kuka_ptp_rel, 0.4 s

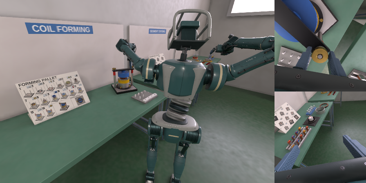R joints 33 138 -4 133 -78 34 48, 403 -321 445, 89 0 -47, 1 -100 0, 110. L joints -38 131 25 74 -54 81 74, 492 460 247, 0 -1 -100, 95 -31 0, 43. Torso joints 364. Base. Camera -817 103 599, 88 20 -43, 23 -97 2

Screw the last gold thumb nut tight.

R: PTP_REL {A1 0.01, A2 0.10, A3 -0.14, A4 0.23, A5 -0.31, A6 -0.21, A7 0.32}
L: PTP_REL {A1 1.87, A2 3.69, A3 -6.89, A4 -0.08, A5 6.09, A6 -3.00, A7 43.37}
SET_torso({t1 1.4})
